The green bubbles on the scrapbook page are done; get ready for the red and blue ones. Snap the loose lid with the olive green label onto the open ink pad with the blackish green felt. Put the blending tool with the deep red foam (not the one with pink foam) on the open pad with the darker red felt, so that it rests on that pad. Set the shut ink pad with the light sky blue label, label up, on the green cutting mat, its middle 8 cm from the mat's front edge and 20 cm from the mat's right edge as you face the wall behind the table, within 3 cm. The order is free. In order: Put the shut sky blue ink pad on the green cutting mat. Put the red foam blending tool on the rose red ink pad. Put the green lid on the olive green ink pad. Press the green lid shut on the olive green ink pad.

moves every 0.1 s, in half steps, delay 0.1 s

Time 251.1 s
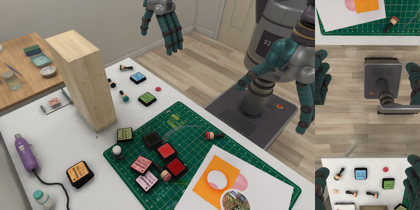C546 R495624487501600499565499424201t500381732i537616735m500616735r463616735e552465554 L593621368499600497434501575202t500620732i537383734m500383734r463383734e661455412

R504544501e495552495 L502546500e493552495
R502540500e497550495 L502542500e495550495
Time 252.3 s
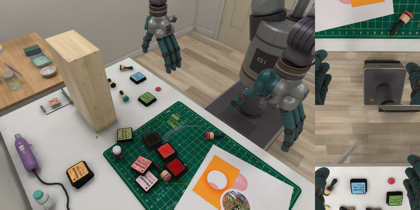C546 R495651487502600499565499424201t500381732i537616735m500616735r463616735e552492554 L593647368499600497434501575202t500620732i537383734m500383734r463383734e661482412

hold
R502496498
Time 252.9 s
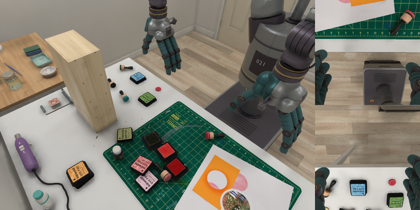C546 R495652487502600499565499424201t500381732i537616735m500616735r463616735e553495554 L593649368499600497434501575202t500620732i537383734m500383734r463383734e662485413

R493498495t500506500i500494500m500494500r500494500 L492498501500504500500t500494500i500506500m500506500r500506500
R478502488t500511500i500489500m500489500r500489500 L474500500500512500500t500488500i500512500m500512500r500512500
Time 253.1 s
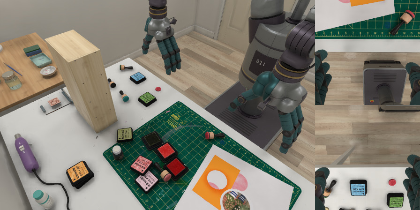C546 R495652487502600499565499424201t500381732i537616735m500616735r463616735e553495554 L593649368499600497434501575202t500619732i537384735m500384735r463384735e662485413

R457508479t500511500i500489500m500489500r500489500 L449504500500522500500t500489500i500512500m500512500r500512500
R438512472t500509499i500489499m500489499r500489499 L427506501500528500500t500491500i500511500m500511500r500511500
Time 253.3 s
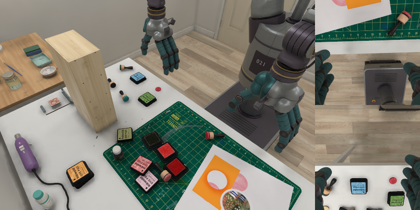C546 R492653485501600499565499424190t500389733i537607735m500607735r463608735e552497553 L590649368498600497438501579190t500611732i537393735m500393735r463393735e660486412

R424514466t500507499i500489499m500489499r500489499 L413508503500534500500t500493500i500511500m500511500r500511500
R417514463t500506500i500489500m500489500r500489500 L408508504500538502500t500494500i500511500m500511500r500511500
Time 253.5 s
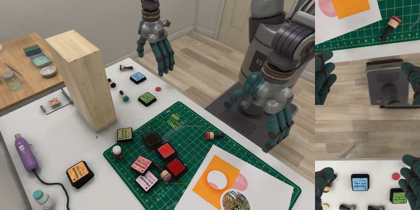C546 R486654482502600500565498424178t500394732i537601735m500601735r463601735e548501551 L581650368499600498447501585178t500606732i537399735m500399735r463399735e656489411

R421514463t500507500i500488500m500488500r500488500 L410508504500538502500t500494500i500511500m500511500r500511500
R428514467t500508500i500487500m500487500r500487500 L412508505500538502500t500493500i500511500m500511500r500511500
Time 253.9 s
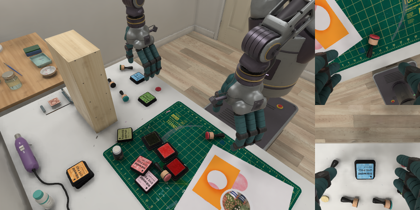C546 R470658475504600500565497424154t500403732i537585734m500585734r463585734e540514543 L562652370499600499472501596157t500598733i537413735m500413735r463413735e646499409

R479502491t500509499i500487500m500487500r500487500 L431504499499528504500t500491499i500512500m500511500r500511500
Rt500510500i500488500m500488500r500488500 L453502501497520504500t500490499i500512500m500512500r500512500
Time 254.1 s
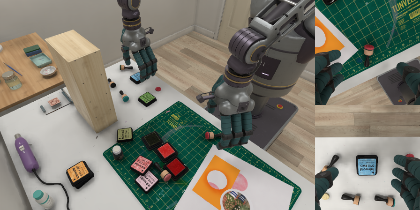C546 R466659474503600500565498424142t500408732i537578734m500578734r463578734e538518541 L554654370498600499484501599145t500593732i537420735m500420735r463420735e641504408

Rt500510500i500488500m500488500r500488500 L476500500497510504500t500490500i500512500m500512500r500512500
Rt500511500i500488500m500488500r500488500 Lt500489500i500512500m500512500r500512500
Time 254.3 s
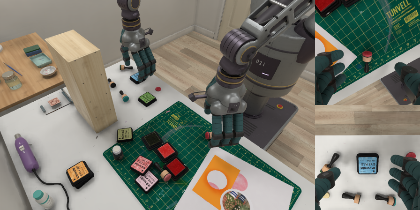C546 R466659473502600500565498424129t500413732i537571734m500571734r463571734e538518540 L549654370498600499490501600132t500587732i537428735m500427735r463427735e638508408

Rt500512500i500495500m500495500r500495500 Lt500489500i500512500m500512500r500512500
Rt500512500i500495500m500495500r500495500 Lt500489500i500512500m500512500r500512500
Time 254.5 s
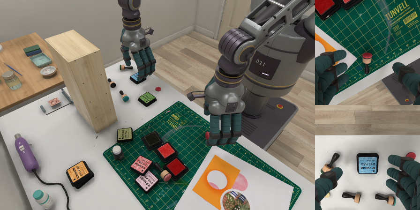C546 R466659473501600499565499424116t500419732i537563734m500563734r463563734e538517540 L549654370498600499491501600119t500581732i537435735m500435735r463435735e637508408

R502496500t500512500 Lt500489500i500512500m500512500r500512500
Rt500511500 Lt500489500i500512500m500512500r500512500
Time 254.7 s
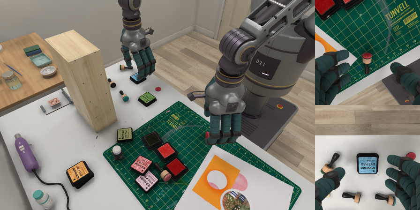C546 R466659473501600499565499424108t500426732i537562734m500562734r463562734e538517541 L549654370497600498491501600105t500575732i537442735m500442735r463442735e637508408

Rt500503500i500498500m500498500r500498500 Lt500488500i500512500m500512500r500512500
R504494499t500511499i500493499m500493499r500493499 L504494499t500488500i500512500m500512500r500512500
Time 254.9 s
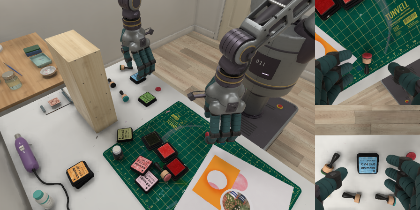C546 R466659473501600499565499424100t500432732i537561734m500561734r463561734e538517541 L549654370497600498491501600092t500569732i537449735m500449735r463449735e637508408

R504492499t500504500i500499500m500499500r500499500 Lt500488500i500506500m500506500r500506500
Rt500508499i500498500m500498500r500498500 L504494499t500488500i500504500m500505500r500505500
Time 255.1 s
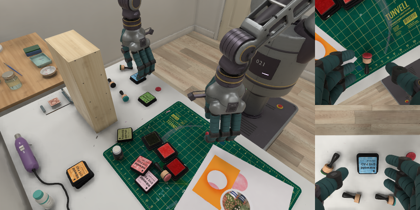C546 R466659473501600499565499424093t500436732i537557734m500557734r463557734e538517541 L549654370497600498491501600078t500562732i537457735m500456735r463456735e638508408

Rt500500501i500503501m500503501r500503501 Lt500488500i500502500
Rt500499500 Lt500488500
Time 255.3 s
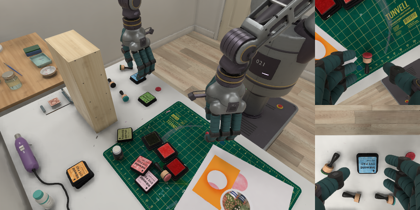C546 R466659473501600499565499424091t500439731i537558734m500558734r463558734e538517541 L549654370497600498491501600069t500555732i537458735m500458735r463458735e638507408

Lt500498500i500502500m500502500r500502500
Rt500499500 Lt500491498i500506499m500506499r500506499
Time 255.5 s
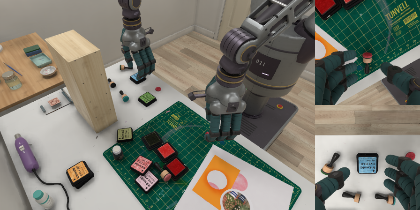C546 R466659473501600499565499424093t500438732i537559735m500559735r463559735e538517541 L549654370497600498491501600061t500548732i537459735m500459735r463459735e638507408

L502498500t500496500i500499500m500499500r500499500
R502510500 L502512500500502500500t500493498i500502499m500502499r500502499
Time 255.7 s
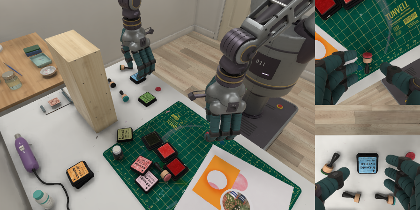C546 R466659473501600499565499424094t500437732i537559735m500559735r463559735e538517541 L549654370497600498491501600056t500546731i537462734m500462734r463462734e638507408

R502528500 L502530502500504500500t500499500i500497500m500497500r500497500
R502546500 L500546502500506500500
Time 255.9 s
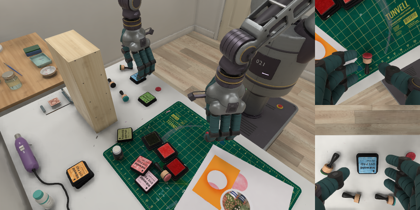C546 R466660473501600499565499424094t500437732i537560735m500560735r463560735e538517541 L549655370497600498491501600054t500543731i537461734m500461734r463461734e637508408

R502548498 L500548502t500501501
R504538499 L502538500
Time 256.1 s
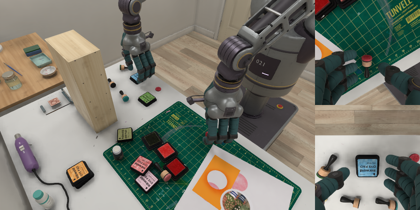C546 R466665473502600500565499424094t500437732i537560735m500560735r463560735e537520540 L548661370497600499494501600055t500543731i537460734m500460734r463460734e636511407

R504526499 L504526501500502502500e492528485
R502512498 L502512498e496520487
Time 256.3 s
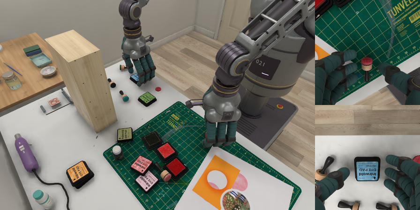C546 R466670473502600500565499424094t500437732i537560735m500560735r463560735e536523539 L548665370498600499494501600056t500544732i537460734m500460734r463460734e634513407

L502502498
Ri500501500m500501500r500501500 L502498500
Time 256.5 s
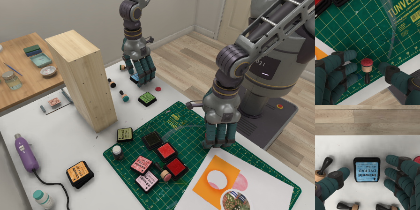C546 R466670473502600499565498424094t500437732i537559735m500559735r463559735e535523539 L548666370497600499495501600056t500544732i537460734m500460734r463460734e634515406

Rt500502500i500498500m500498500r500498500 Lt500498500i500501500m500501500r500501500
Rt500508500i500492500m500492500r500492500 Lt500493500i500507500m500507500r500507500
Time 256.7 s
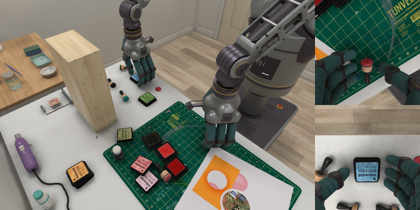C546 R466671473502600499565498424094t500437732i537560735m500560735r463559735e535524539 L548666370497600499495501600056t500544732i537460734m500460734r463460734e634514406

Rt500512500i500488500m500488500r500488500 Lt500488500i500511500m500511500r500511500
R502500502t500512500i500488500m500488500r500488500 Lt500489500i500511500m500511500r500511500
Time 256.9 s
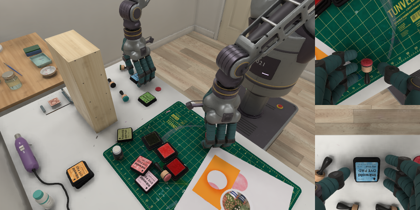C546 R466670473502600499565498424087t500440732i537556735m500556735r463556735e535524539 L548666370497600499495501600049t500540732i537463734m500463734r463463734e634514406

Rt500512500i500488500m500488500r500488500 Lt500489500i500511500m500511500r500511500
Rt500512500i500488500m500488500r500488500 Lt500499500i500499500m500500501r500500501
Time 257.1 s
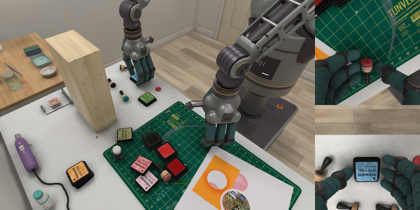C546 R466670473502600499565498424072t500447732i537549735m500548735r463548735e535524539 L548666370497600499495501600035t500533732i537470734m500470734r463470734e635514406

R504500503t500501500i500499500m500499500r500499500 Lt500497499i500501500m500501500r500501500
Rt500503499i500500499m500499499r500500499 Lt500497500i500503500m500503500r500503500
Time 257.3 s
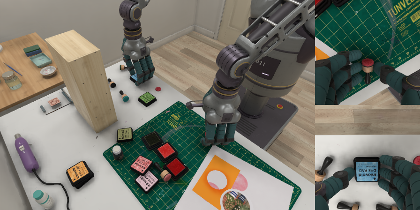C546 R466670473501600499565498424063t500452732i537543735m500544735r463541735e535524539 L548666370497600499495501600030t500531732i537472734m500472735r463472735e635514406

Rt500504499m500498499 Li500504500m500505500r500505500
Rt500505499i500498500r500498500 Lt500497501i500504500m500505500r500505500
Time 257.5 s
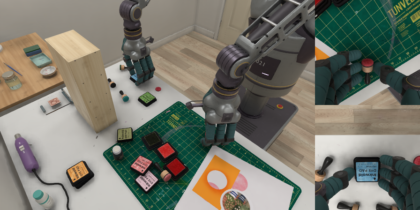C546 R466670473501600499565499424065t500452732i537544734m500545734r463543734e535523539 L548666370497600499495501600027t500529731i537474734m500474735r463474735e634514406

R504496501m500496500 L502494498t500501500i500499500m500501500r500500499
R504480501 L502478498t500498499i500500499m500502499r500500499
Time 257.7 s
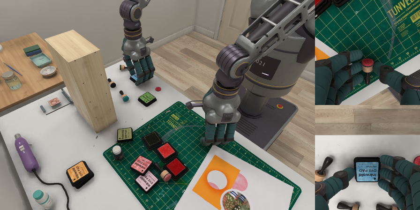C546 R466670473501600499565499424064t500452732i537544734m500545734r463542734e535523539 L548666370497600499495501600026t500528732i537475734m500475735r463477735e634514406

R505456497 L500458498500498500500t500496498
R518430478 L487434490500492500500i500502500m500503499r500501500
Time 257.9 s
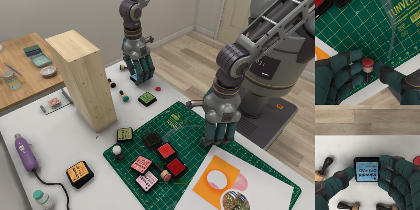C546 R466669473501600499565499424063t500452732i537544735m500544735r463542735e536523539 L548664370497600499495501600026t500529732i537475734m500475735r463476734e635514406

R533418457 L473426478500484500500
R551442433 L454444458502474500500
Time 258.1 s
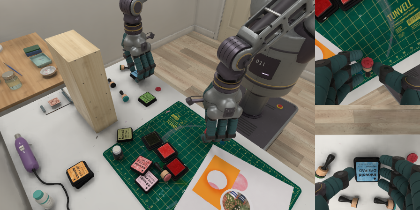C546 R467662471501600499565498424063t500452732i537544735m500544735r463542735e537519539 L547657369497600498491501600024t500527731i537476734m500475735r463477734e636511407

R563472419 L442472444502466500500r500501500
R573498408e506508446 L433496437500464498500
